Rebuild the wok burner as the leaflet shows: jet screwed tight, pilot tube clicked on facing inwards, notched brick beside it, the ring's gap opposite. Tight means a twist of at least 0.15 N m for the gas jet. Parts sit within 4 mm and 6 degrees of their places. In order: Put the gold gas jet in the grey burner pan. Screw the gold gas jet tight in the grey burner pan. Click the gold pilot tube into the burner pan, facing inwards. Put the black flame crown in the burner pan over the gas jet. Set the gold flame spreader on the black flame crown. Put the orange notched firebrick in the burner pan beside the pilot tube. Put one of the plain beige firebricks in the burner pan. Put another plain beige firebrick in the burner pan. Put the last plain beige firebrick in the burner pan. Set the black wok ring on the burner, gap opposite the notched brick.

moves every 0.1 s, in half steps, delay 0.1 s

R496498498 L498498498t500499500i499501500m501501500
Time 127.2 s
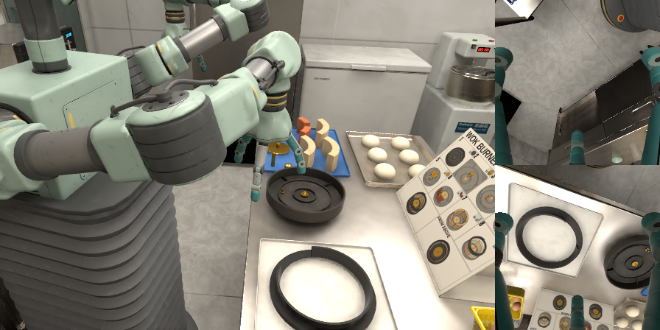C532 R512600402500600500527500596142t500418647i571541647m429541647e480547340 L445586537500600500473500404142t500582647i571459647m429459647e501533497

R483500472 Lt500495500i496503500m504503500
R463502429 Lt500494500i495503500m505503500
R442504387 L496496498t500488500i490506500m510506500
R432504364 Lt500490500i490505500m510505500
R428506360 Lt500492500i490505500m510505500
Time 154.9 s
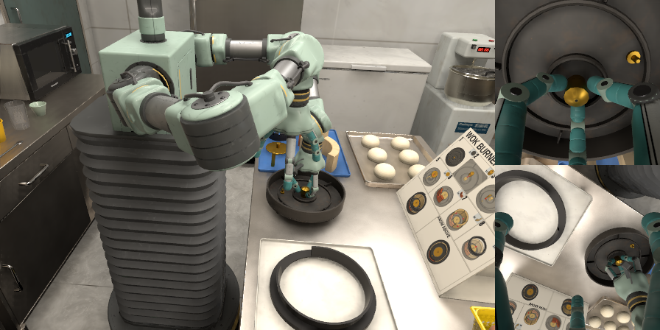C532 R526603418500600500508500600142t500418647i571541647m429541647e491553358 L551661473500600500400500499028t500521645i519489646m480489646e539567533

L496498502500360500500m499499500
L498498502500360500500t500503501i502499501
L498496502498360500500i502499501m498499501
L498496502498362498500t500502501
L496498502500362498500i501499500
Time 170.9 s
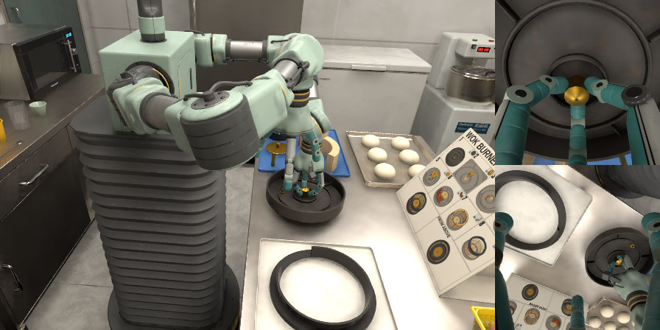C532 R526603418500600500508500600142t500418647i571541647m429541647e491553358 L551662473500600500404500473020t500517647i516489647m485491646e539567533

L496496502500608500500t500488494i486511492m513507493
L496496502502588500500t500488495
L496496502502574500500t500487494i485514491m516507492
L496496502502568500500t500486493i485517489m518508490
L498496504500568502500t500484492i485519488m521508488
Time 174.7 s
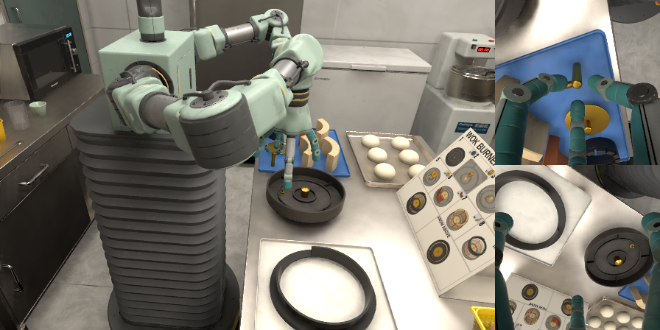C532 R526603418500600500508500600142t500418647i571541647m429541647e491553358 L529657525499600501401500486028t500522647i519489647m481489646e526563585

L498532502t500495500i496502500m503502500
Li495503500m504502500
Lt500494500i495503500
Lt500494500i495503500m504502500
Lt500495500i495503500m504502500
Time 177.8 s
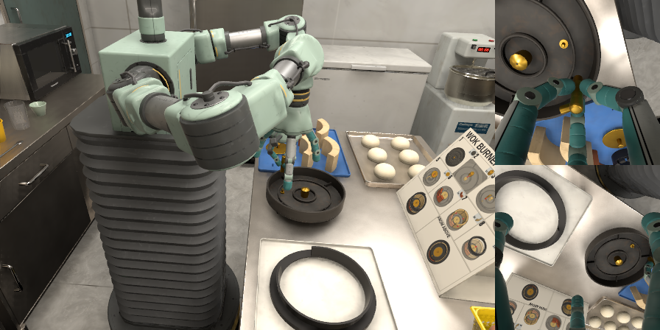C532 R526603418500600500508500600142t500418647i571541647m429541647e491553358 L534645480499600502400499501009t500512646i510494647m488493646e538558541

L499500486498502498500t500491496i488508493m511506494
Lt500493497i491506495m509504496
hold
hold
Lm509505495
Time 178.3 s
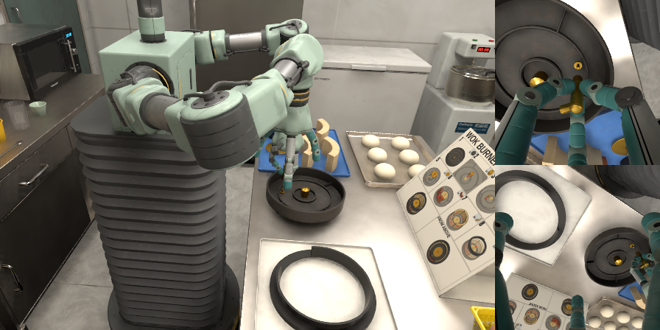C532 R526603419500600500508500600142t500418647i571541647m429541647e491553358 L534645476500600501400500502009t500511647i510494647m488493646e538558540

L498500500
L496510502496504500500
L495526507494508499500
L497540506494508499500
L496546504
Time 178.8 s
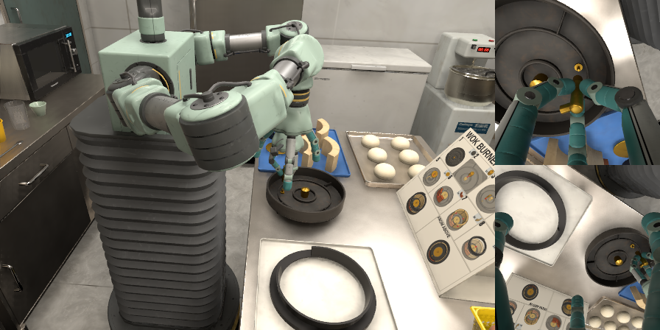C532 R526603418500600500508500600142t500418647i571541647m429541647e491553358 L534648476500600499400500504009t500511647i510494647m488493646e538561541

L498540502
L498532502
L498524502
L496518502
L496512502
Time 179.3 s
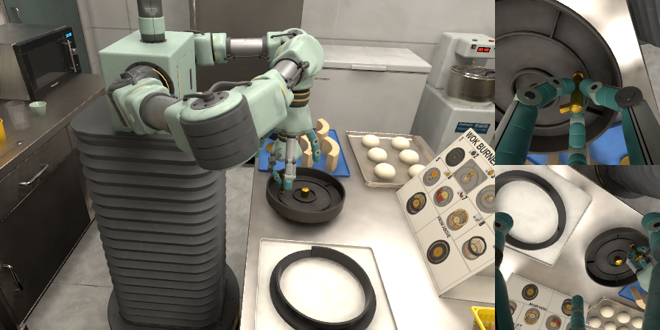C532 R526603418500600500508500600142t500418647i571541647m429541647e491553358 L534656476500600498400501506009t500511647i510494647m488493646e539566540

L498510502
L498506502
Lt500492496i489506493m510505494
Li488507493m511506494
Lt500491495i487507492m512507493
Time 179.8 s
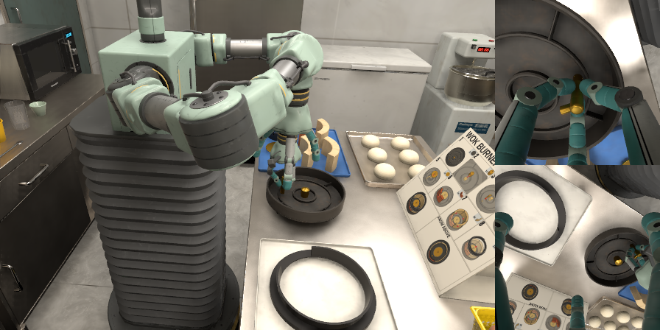C532 R525603418500600500508500600142t500418647i571541647m429541647e491553358 L533657476501600498400501506009t500511647i510494647m488493646e539567540

hold
hold
L498498502i487507493
L498496502
hold
L498496502
Lt500494497i491505495m509504496
hold
hold
Lt500493497
hold
L498496502
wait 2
Lt500497499i495502498m505503498
Lt500500499i499500500m501500500
Lt500501500i501499500m499499500
L498490502t500503500i502499500m498499500
L498456504t500504500i503498499m497498499
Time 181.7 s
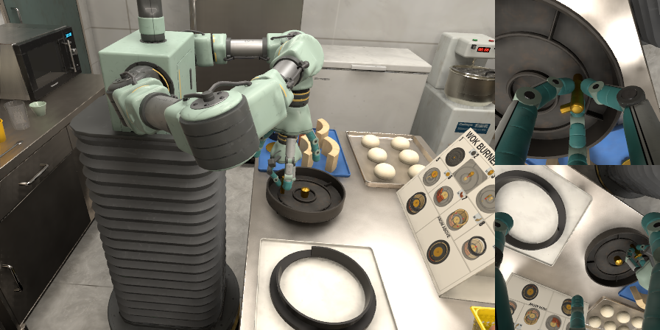C532 R526603418500600500508500600142t500418647i571541647m429541647e491553358 L534657476501600498400501506012t500513647i512494647m486492646e539566540

L499420508500498500500t500499500i500500499m500500499
L499406528500492500500t500507500i507496500m493496500
L500420558500482500500t500505500i505497500m496498501
L502452600500470500500t500513500i511493500m489494501
L505480632500458502500t500503500i503498500m497498501
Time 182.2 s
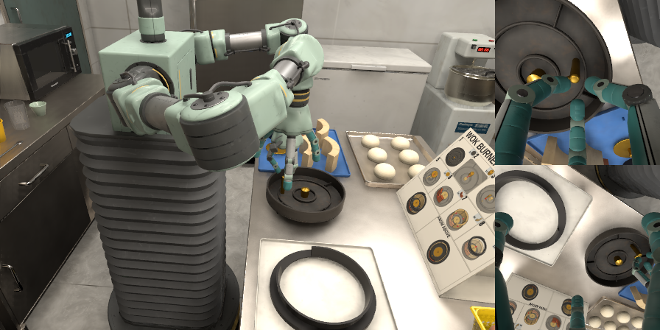C532 R526603418500600500508500600142t500418647i571541647m429541647e491553358 L534643481501600498400501500026t500521647i517490647m481489646e537556550

L507498654500452502500t500509500i508495500m492495500
L508504660500450502500t500503500i503498500m497498500
L508506660502450500500t500511500i510494500m490494500
L506506660502448500500t500503500i503498500m497498500
L506506660502448500500t500509500i509495500m492495500
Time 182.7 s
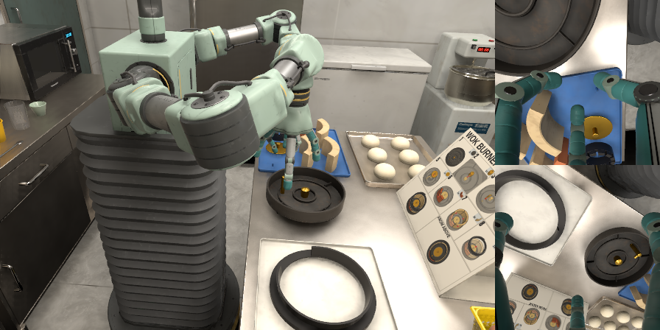C532 R526603419500600500508500600142t500418647i571541647m429541647e491553358 L536642513501600498406500467049t500533647i527484647m471483647e527556581

L506504660502448502500t500503500i503498500m497498500
L508504660502450502500t500510500i510495500m491495500
L508504660502450502500t500503500i503499500m497499500
L508506658502450500500t500510500i509495500m491495500
L508506658502450500500t500503500i503498500m497498500e395532593
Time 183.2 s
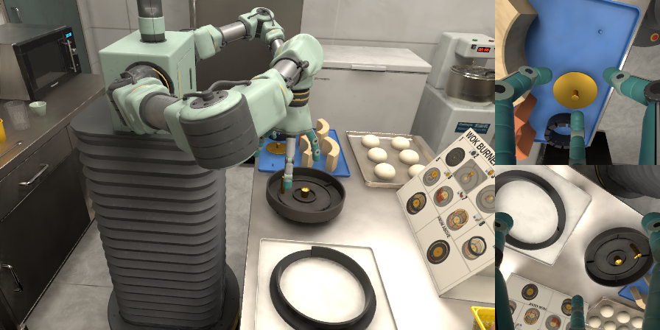C532 R526603419500600500508500600142t500418647i571541647m429541647e491553358 L538644543501600499422500437067t500541647i536480647m464479647e511558603

L508506658502450500500t500510500i509494500m491494500
L508506660502450502500t500503500i503498500m497498500
L506506658502450502500t500510500i509495500m491495500
L507504650502452502500t500516499i514492499m486492499
L503502606502466500500t500518499i516491499m485491499e446528527
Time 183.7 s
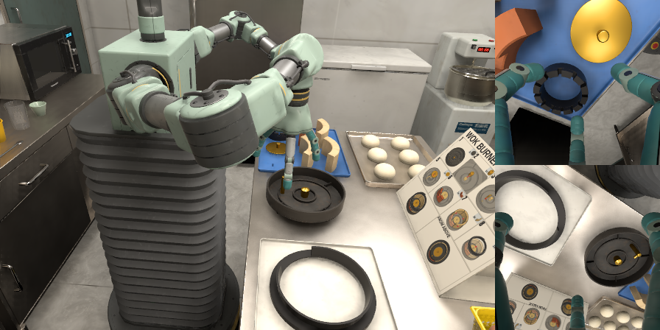C532 R526603419500600500508500600142t500418647i571541647m429541647e491553358 L540646579500600499453499412090t500553647i545474647m453473647e486566622

Le473516513
L498498516
Lt500502500m498499500
L500496498500500500500i501499500
hold
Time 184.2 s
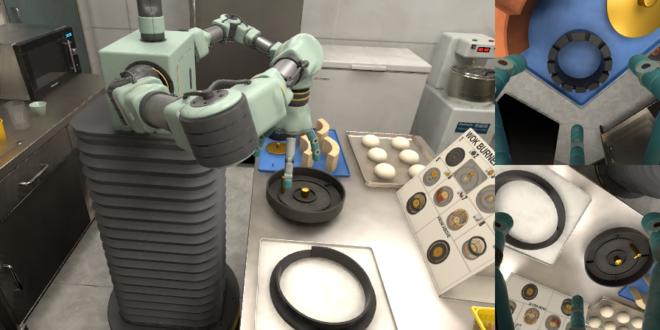C532 R526603419500600500508500600142t500418647i571541647m429541647e491553358 L540646590500600500463500407121t500569646i559466646m440465646e482568624

hold
hold
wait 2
L497496494
hold
hold
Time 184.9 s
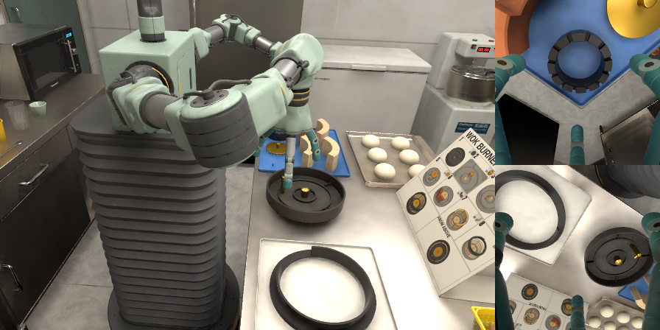C532 R526603419500600500508500600142t500418647i571541647m429541647e491553358 L541646590500600500463500407122t500569646i560465646m440465646e482568624

hold
hold
L498540496
L495580494502498500500
L495610494
L498606496
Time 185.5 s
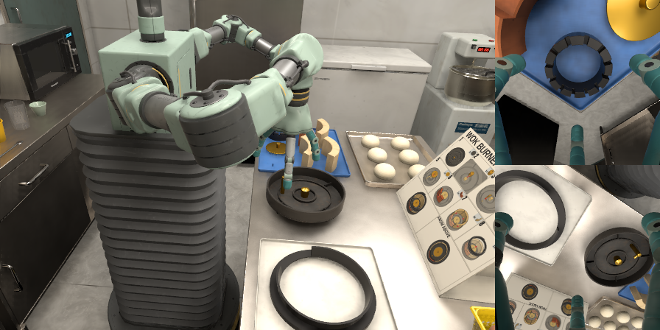C532 R525603419500600500508500600142t500418647i571541647m429541647e491553358 L540654589499600500464500407122t500569646i560465646m440465646e485571623

L498574498
L498540498t500495500i496503500m504503500
Lt500487500i489507500m511507500
Li489507500
Lt500492500i489506500m511506500
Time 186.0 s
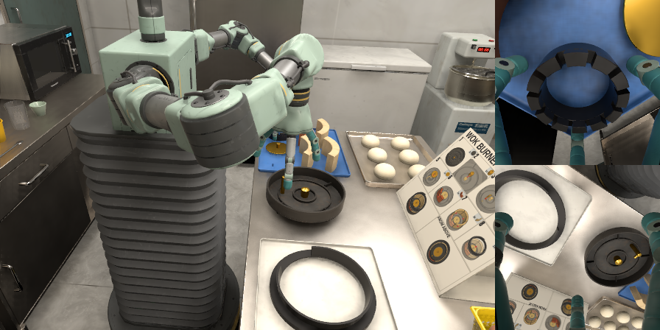C532 R526603419500600500508500600142t500418647i571541647m429541647e491553358 L540666589500600500464500407106t500560646i553470646m447469646e488574622

Lt500496500i495503500m505503500
L498496500t500506500i496502500
Lt500499501i487507500m513507500
Lt500491501i479512498m521512498
Lt500486500i476513497m524513497
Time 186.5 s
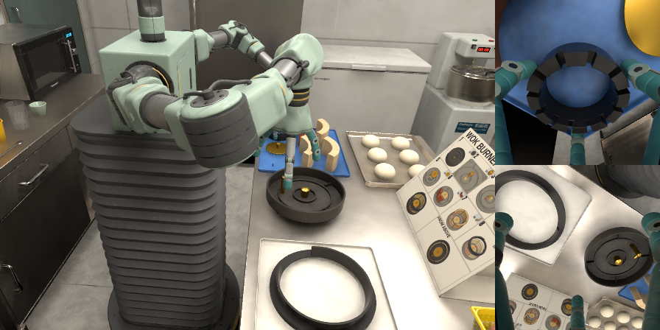C532 R526603419500600500508500600142t500418647i571541647m429541647e491553358 L540666589500600500464500407097t500558647i548474646m451473646e488574622

hold
hold
L497458492
L498422482500502500500
L505402447500508498500
L507404409500514498500
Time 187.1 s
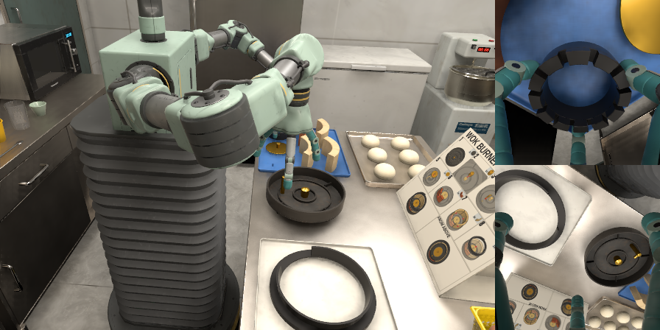C532 R526603419500600500508500600142t500418647i571541647m429541647e491553358 L540660588500600500464500407095t500558647i547475647m451474647e486571622

L509424372500520500500e576464456
L514436354500524500500
L515444348500524500500
L515448346500524500500
L513450346500524500500
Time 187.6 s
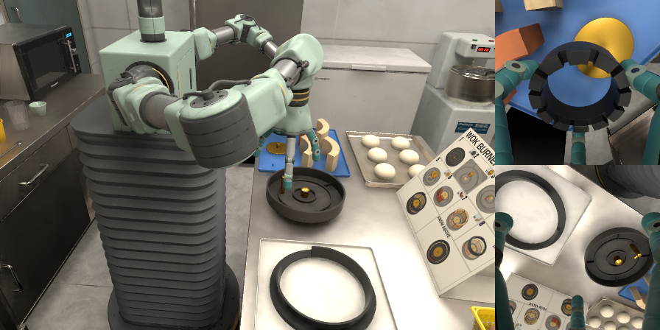C532 R526603419500600500508500600142t500418647i571541647m429541647e491553358 L543647561500600500450500413095t500558647i547475647m452474647e503565612

L513454346500524500500
L511460346500524500500
L513466344500524500500
L513478344498524500500
L513486344498524500500i477510497m524510497
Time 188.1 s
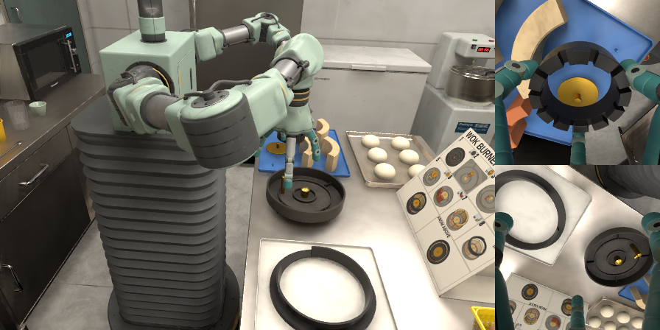C532 R526603419500600500508500600142t500418647i571541647m429541647e491553358 L546640529500600501436501423095t500558647i547475647m452474647e524560589

L513496344498524500500
L514500342500524498500
L514502342500524498500
L514502342498524498500
L513502344498524500500
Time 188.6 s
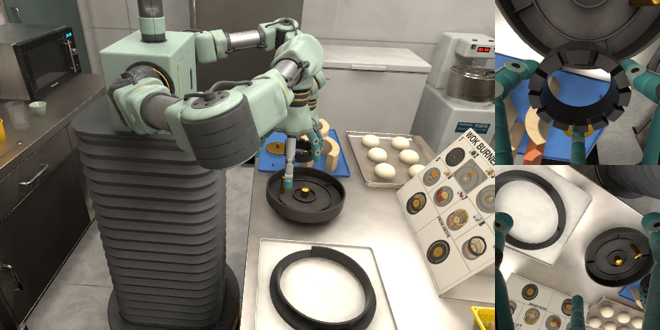C532 R526603418500600500508500600142t500418647i571541647m429541647e491553358 L550641496500600501424501435095t500558647i547474647m452474647e536562559

L511502352498524500500
L506500395
L503496445
hold
hold
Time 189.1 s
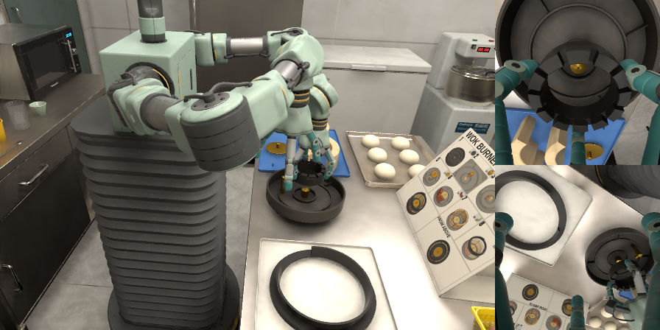C532 R526604418500600500508500600142t500418647i571541647m429541647e491553358 L552642472500600501416500445095t500558647i547475647m452474647e539564539

hold
hold
hold
hold
L496492502
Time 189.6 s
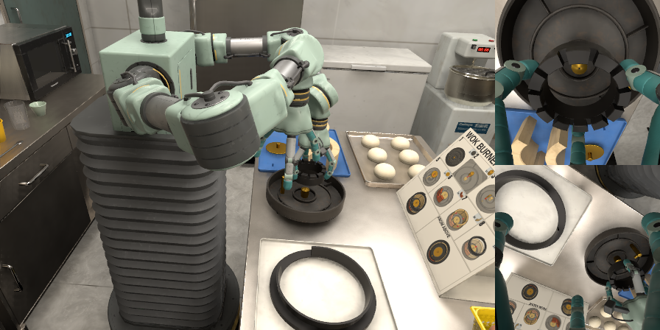C532 R526603418500600500508500600142t500418647i571541647m429541647e491553358 L552642473500600500416500445095t500558647i547475647m452474647e539564539

L496492504
hold
hold
Li476510496
hold
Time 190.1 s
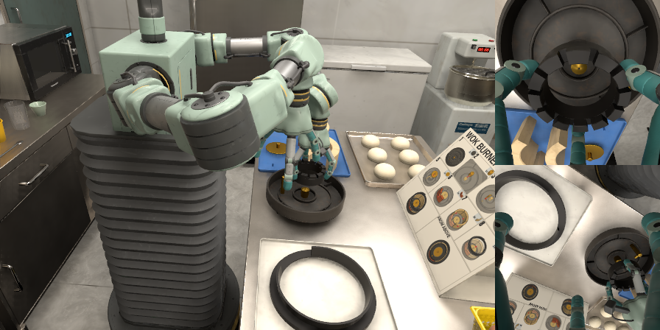C532 R526603418500600500508500600142t500418647i571541647m429541647e491553358 L552642473500600500416500445095t500558647i547474647m452474647e539564539

hold
L498500502500502498500
L498510504
L498528504
L498546504
L498564502
L498572502
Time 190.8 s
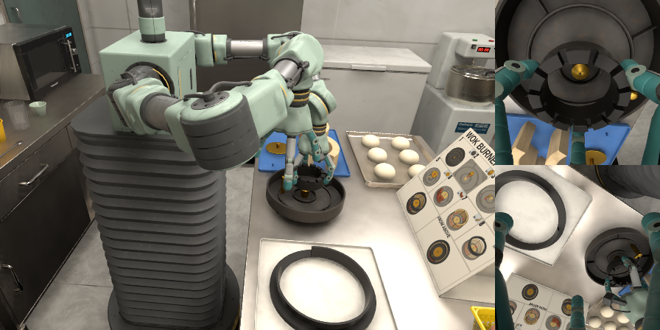C532 R526603418500600500508500600142t500418647i571541647m429541647e491553358 L552650473501600500416501446095t500558647i547474647m452474647e539569539

L496560502
L494540503
L492524503
L494518503
L496510502
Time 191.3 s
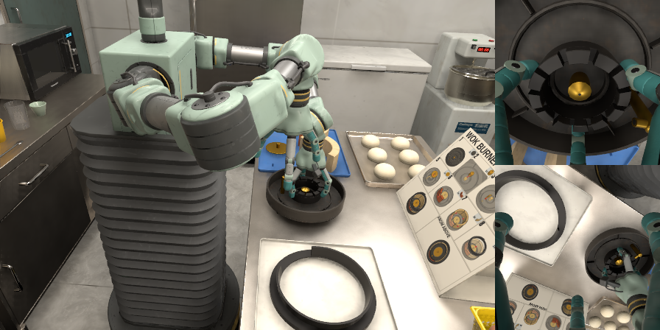C532 R526603418500600500508500600142t500418647i571541647m429541647e491553358 L552661473501600500416501446095t500558647i547474647m452474647e539576538

hold
hold
hold
L498492502
hold
hold
Li475509496m524509497
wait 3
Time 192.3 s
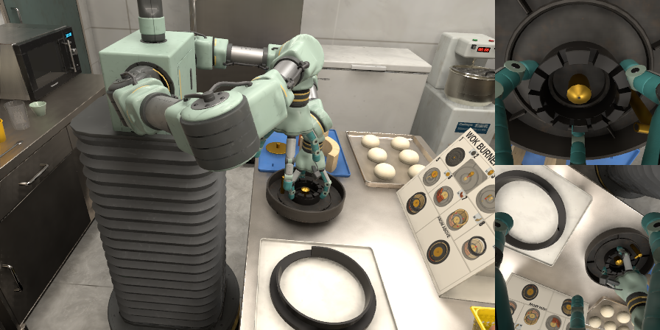C532 R526603418500600500508500600142t500418647i571541647m429541647e491553358 L552661473500600500416500446095t500558647i547474647m452474647e539576538

hold
L498500502t500492500i483507498m517507498
L498502502t500498500i495502500m505502500
Lt500501500i501499500m499500500
L498502502500502500500t500502500i502499500m498499500
Lt500503500i503498500m498498500
L498494502t500504500i504497500m497497500
L496456502t500509500i510494500m491494500
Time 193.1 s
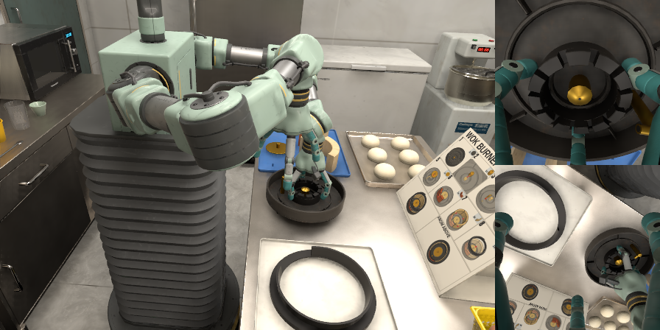C532 R526603418500600500508500600142t500418647i571541647m429541647e491553358 L552662473500600500416500446103t500562647i551472647m449471647e539577538

L496414504500498500500t500501500i503497500m497498500
L494390517498496500500t500502500i504497500m497497500
L490398539500492500500t500493500i497501500m504501500
L484434580500484500500i496502500m504502500
L480470619500476500500t500491500i493504500m507504500
